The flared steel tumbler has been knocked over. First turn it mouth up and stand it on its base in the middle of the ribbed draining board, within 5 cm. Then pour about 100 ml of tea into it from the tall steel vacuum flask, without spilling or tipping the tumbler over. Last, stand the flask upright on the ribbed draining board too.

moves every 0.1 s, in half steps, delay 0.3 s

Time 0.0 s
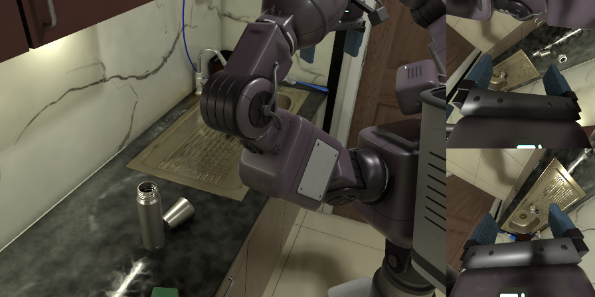C534 R572579523500600501407501463094e646573541 L553574450499600500406499465094e505573389

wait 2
L498500501500498500500
L493502505502496499500
L490502508501494497500
L485502510501490497500
L482504514503488497500e496506495
L478506515503486497500e495508493
L474506517505482496500e491510495
L470508521504480494500e488512498
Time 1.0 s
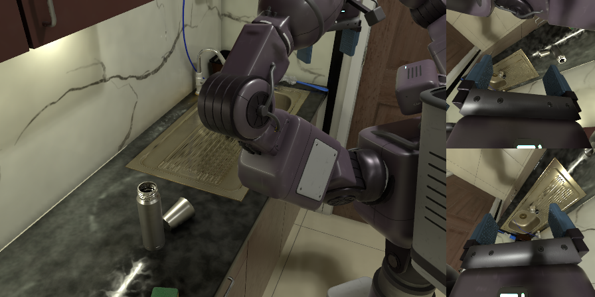C534 R571579523501600501407501463094e646573541 L551575451501600500408501461094e504574390

L465510525504478494500e487514499
L461512526502474495500e487514499
L457514528504472494500e485516500
L454518529503472492500e482518499
L450522531503470492500e483520500
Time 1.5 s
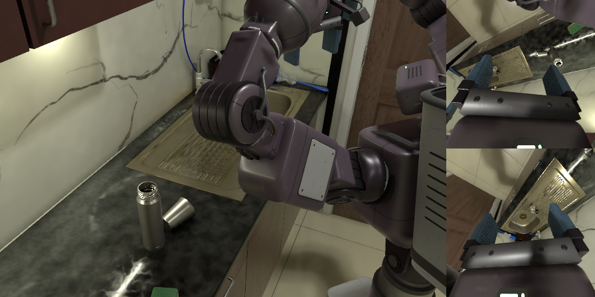C534 R571579523501600501407501463094e646574541 L543577456505600504417507445094e501577389

L447524534503468492500e481520501
L443528536501466493500e480522504
L441532536501464493500e480522504
L439538535500464494500e478524504
L438542538499464492500e478524504
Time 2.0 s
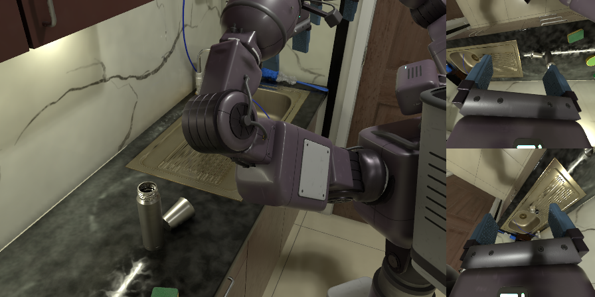C534 R571579523501600501407501464094e646573541 L529582464510599509435513425094e496582389

L438546538499462492500e477526507
L438550538498462494500e478526509
L438556538496462495500e478526509
L440562537496462495500e477526512
L441566536494464496500e476528514
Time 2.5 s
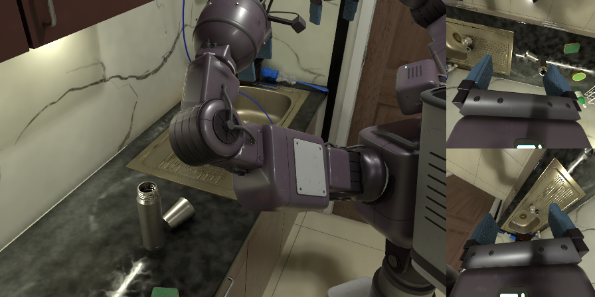C534 R572579523500600501407501463094e646574541 L513593473514598512464517408094e491589390

L443570536494464496500e478526515
L445574535492464497500e479526517
L447576534491464499500e479526517
L452580530491466499500e480524519
L455584529489468500500e480522521
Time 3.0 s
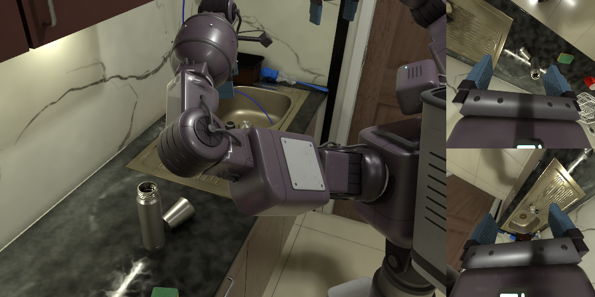C534 R572579523500600501407501463094e646574541 L499607480515598512492513401094e486594393

L459584527490470502500e481522523
L463586526489470504500e482522525
L468584523489472504500e484520524
L471584520490474506500e484518524
L474584515490474506500
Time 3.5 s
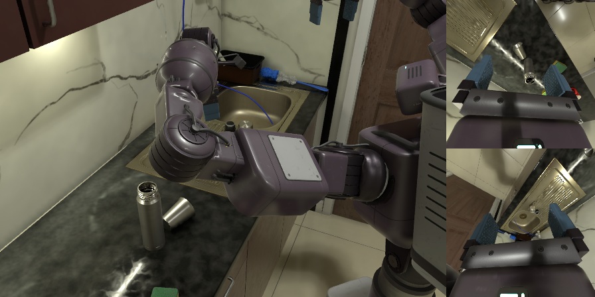C534 R572579523500600501407501463094e646574541 L485630488512599507524504403094e480601400

L477582513490476508500
L480582510488478509500
L481578507489480511500
L483574505491482510500e493508526
L486570502491484510500e493504525
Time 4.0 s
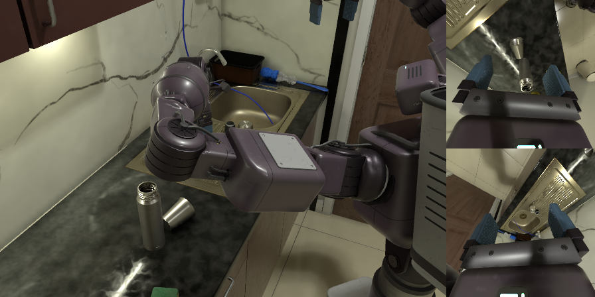C534 R572579522500600501407501463094e646573541 L479649492507600500544497410094e477605405

L486570502492484512500e493502526
L486572497490484513500e493504526
L487560494492486512500e496504521
L489554494494490511500e496506521
L490550491494492511500e497502519
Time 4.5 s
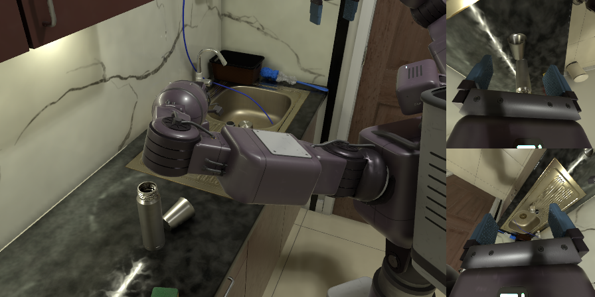C534 R572579523500600501407501463094e646573541 L475669493498600491559494419094e474607413

L492546490494492511500e497500520
L492540490496492510500e499500518
L492536490495492509500e498500516
L492532490495494509500e498502516
L492528490497496508500e499500513
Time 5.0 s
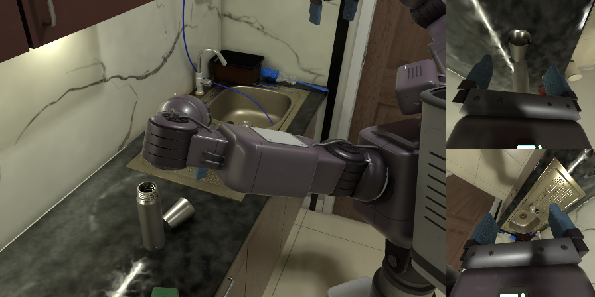C534 R571579523501600501407501463094e646574541 L472682490489598484567495426094e473608418

L494526490497496508500e499498509
L495520493499496507500e500498511
L496518495498498505500e499500509
L495512493498498505500e500498506
L495510493
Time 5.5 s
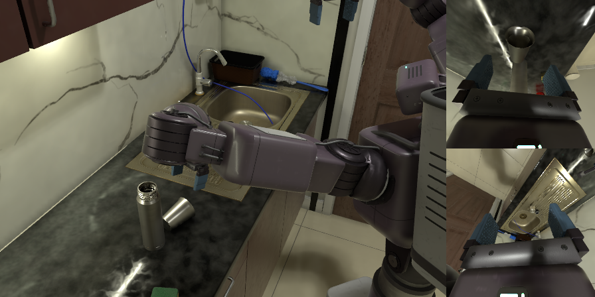C534 R572579523501600501407501463094e646573541 L470689488484597480570497429094e473608420

L497506497499498503500
hold
hold
hold
hold
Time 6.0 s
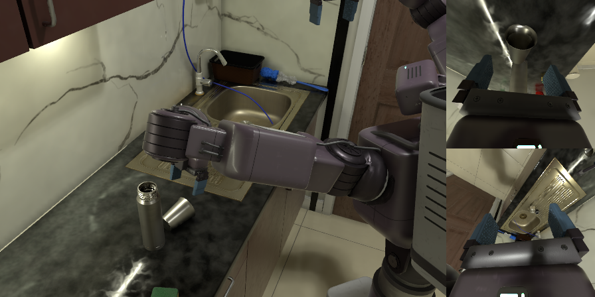C534 R571579523501600501407501464094e646574541 L469692487480596478572499430094e472608422

L500504500
L496514495
L490526491500498500500
L485542489500496500500
L481554486500496500500
